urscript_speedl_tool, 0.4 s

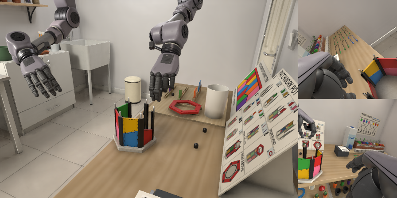R -326 243 648, 46 89 -1, 43 -24 -87, 96, tips 15 -12 123, 26 105 124, 5 106 125, -16 106 122, -40 102 103. L 34 237 589, -3 100 -4, 36 5 93, 18, tips 14 -30 124, 22 -64 126, 5 -63 125, -11 -40 66, -27 -38 59. Base. Camera 426, 1 39 92, 100 -2 0

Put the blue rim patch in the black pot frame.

speedl(in_tool([0.000, 0.000, 0.000, 0.00, 0.00, 0.00]), a=5) # right
rq_move(0) # right
set_thumb([0.000, 0.000, 0.000]) # right
set_index([0.000, 0.000, 0.000]) # right
set_middle([0.000, 0.000, 0.000]) # right
set_ring([0.000, 0.000, 0.000]) # right
set_little([0.000, 0.000, 0.000]) # right
speedl(in_tool([-0.015, 0.019, 0.000, -0.02, 0.03, 0.67]), a=5) # left
rq_move(206) # left
set_thumb([0.000, 0.000, 0.000]) # left
set_index([0.000, 0.000, 0.000]) # left
set_middle([0.000, 0.000, 0.000]) # left
set_ring([0.000, 0.000, 0.000]) # left
set_little([0.000, 0.000, 0.000]) # left
set_base([0.000, 0.000, 0.000])
